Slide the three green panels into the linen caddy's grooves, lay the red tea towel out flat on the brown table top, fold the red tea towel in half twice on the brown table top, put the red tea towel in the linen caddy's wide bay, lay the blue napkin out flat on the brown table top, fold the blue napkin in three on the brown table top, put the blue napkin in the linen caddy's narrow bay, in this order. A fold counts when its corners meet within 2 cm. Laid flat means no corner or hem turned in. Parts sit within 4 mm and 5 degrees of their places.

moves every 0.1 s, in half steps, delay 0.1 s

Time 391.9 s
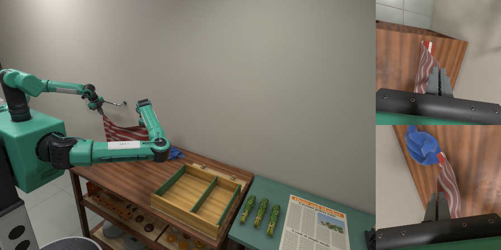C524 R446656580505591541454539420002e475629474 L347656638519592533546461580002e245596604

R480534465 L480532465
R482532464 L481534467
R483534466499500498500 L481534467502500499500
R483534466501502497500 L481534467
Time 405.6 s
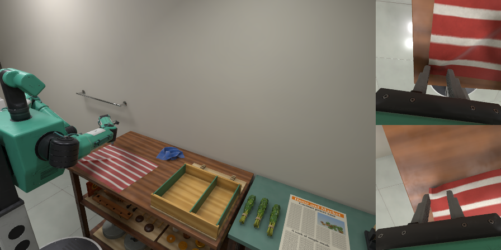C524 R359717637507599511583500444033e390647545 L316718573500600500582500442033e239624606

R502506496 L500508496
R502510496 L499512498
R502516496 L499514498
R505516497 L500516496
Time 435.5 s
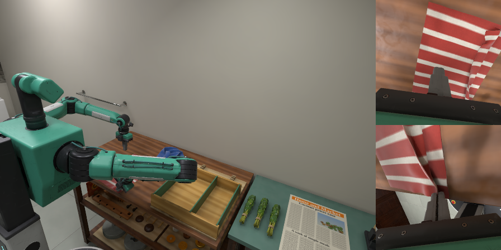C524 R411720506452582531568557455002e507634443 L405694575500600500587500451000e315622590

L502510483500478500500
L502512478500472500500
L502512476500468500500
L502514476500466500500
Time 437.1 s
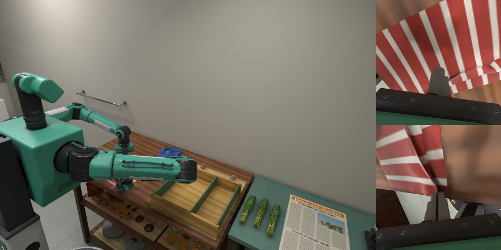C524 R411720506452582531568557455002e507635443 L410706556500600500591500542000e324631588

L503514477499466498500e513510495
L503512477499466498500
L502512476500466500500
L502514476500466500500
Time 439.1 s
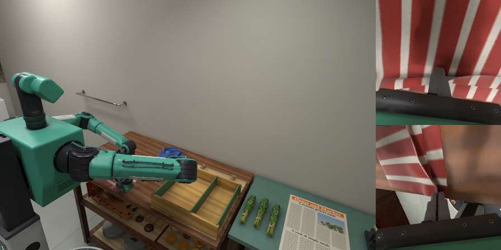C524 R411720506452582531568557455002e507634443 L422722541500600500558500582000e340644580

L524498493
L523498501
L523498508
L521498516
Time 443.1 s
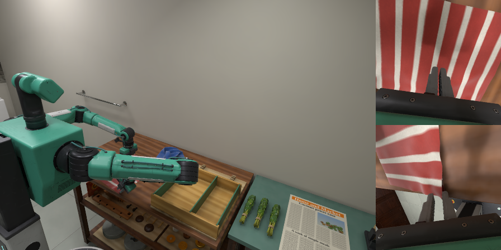C524 R415719503452582531568558455016e507632437 L415708557501600500556499583004e330635586

R524480493492512493503 L448488509e455486514
R521478500488518491500 L447490507498498501500
R516478507484522488495 L445490508498498501504
R512478509481524488500 L445490508
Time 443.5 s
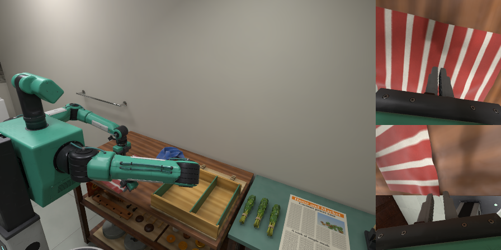C524 R420714503459586530566551445016e508630431 L405706558500600500556500583004e320633589

R512478509480526486500 L447488507500498500500
R512476509482526485500 L448488506
R512476509483524487500 L447488507500498500503
R512478509481524488500 L448488509
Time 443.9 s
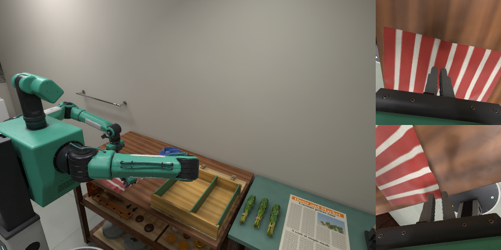C524 R423710505473593524558536427014e508628438 L394704560501600500555500584008e308631591

R512476509481526488503 L448488509
R511476507481526488500 L449490508
R511476507480526486494 L448490506
R511476507480524486500 L447488507501498502500
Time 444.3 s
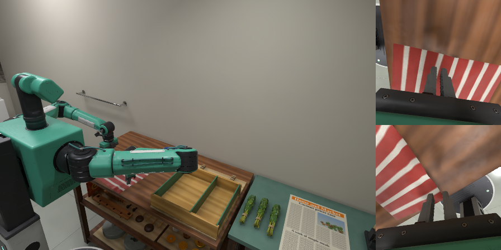C524 R426705507486598515545520413014e507624446 L383702562501600500554500584008e297630591

R511476507483524487500 L448488509501498502505
R510478506484522488500 L453490506
R509480504487520489500 L459492505e459488496
R506484503491514492500 L470494503500500500497
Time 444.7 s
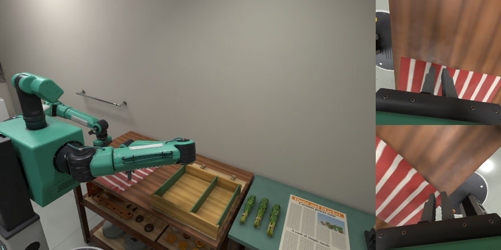C524 R429700509497600504531505405011e505619456 L372700564500600500554500584013e286628590

R503490501493508495503 L482494501
hold
R502498499500502500496 L497498499
hold
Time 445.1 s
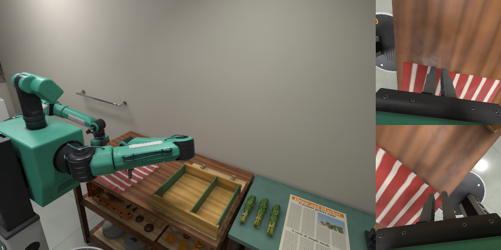C524 R430699509500600500526500403013e504617459 L369699564500600500554500584010e281627590

hold
hold
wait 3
L501498497
R501498497
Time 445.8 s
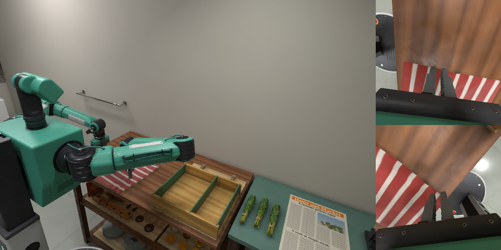C524 R430699509500600500525500403010e504617459 L369699564500600500554500584010e281627590

hold
hold
hold
B496500500
B485500499
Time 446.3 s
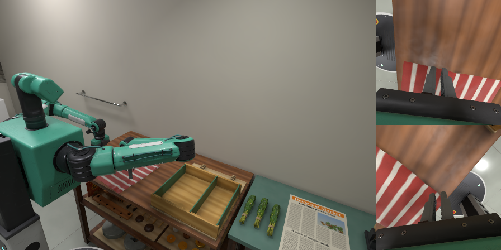C524 R430699509500600500525500403010e504617459 L369699564500600500554500584010e281627590

L498498497 B470500499
B456500498
B447501498
B444501498
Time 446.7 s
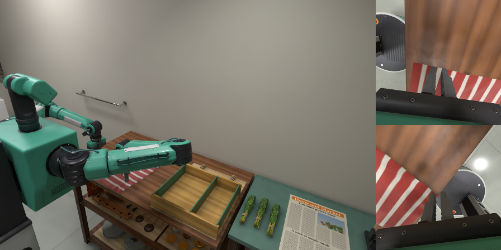C524 R425699499499600500525500403010e498617448 L364699555500600500554500584010e276627580

B446501498
B454501498
B466501499
B482500499
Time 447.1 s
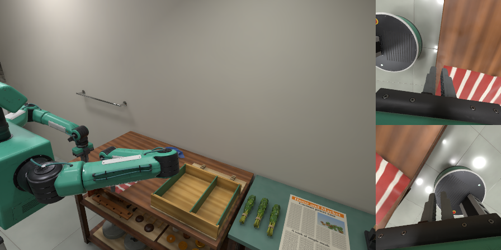C524 R413699478500600500524500403010e487617428 L353699534500600500555500584010e266627561

hold
hold
hold
hold
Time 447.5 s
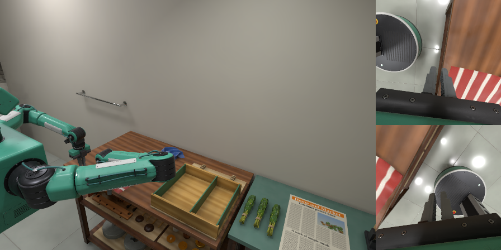C524 R412699475500600500524500403010e484617424 L351699532500600500555500584010e264627557

hold
hold
hold
R500500500500500500505 L500500500500500500505
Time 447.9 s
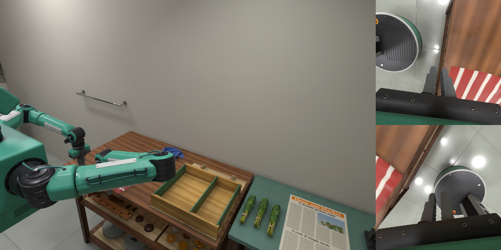C524 R411699475500600500524500403010e484617424 L351699531500600500555500584010e263627557

R498498501503502501500 L501498497502500499500
R498496504507506501503 L502496496504500495504
R497494511513510499500 L505494497509500492500
R496492518518514499507 L508492498514500488508
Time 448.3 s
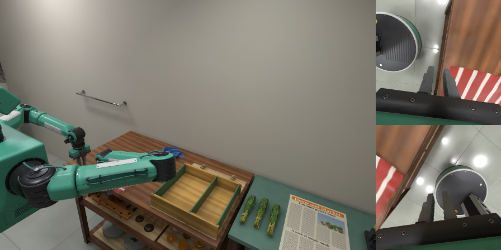C524 R411699476499600502522503403017e485618423 L351699531501600501555498584019e263627557

R496490525522520502500 L512492498516500484500
R493490529526522501507 L515492498518500483508
R495490528528522500500 L515490498520500482500
R495490528528522500507 L514488497520500482509
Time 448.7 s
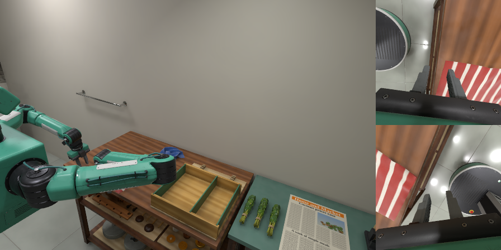C524 R410697481500598518509518402031e485619422 L354697531512598513554483583035e262627557

R495488528526524501500 L514490497521500484500
R495488528526524501507 L513490499521500484509
R496488530528522500500 L513490499520500482500
R496488530527522499507 L514488497520500482508
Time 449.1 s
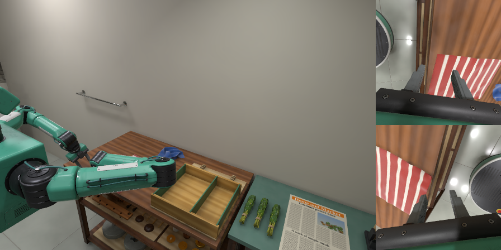C524 R410695487504593536492536407045e485623422 L357696531524593527550464579053e263628557

R495488528527522499500e495518519 L514488497520500482500
R497488527528522500507 L515488498520502482508
R497488527528524500500 L513488499520502482500
R499488526526524501505 L514488497520500482507e512512500
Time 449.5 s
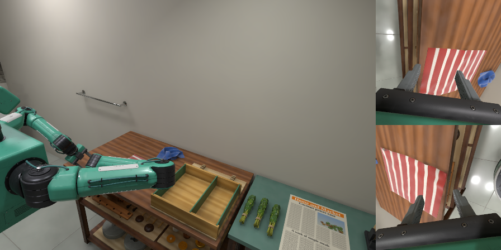C524 R409693494511584553478554419059e484627425 L361693531536584540545447572069e264631557

R498486524523520501500 L511488496517500486500
R497488520521518500500 L510490497515500487500
R496492514515512498500 L508494498510500490500
R498496508511508499500 L505496497508500493500
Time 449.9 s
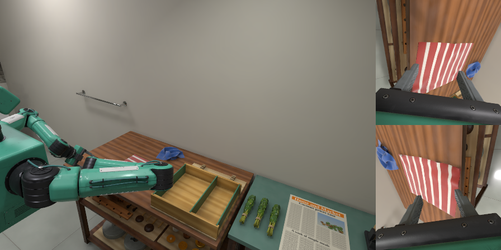C524 R409690499520574564466566433064e482633429 L363691531545574550538434564076e266634557

L501496497
R499498498502500499505 L499498498502500499505
L499498498500500500500
R499498498500500500497
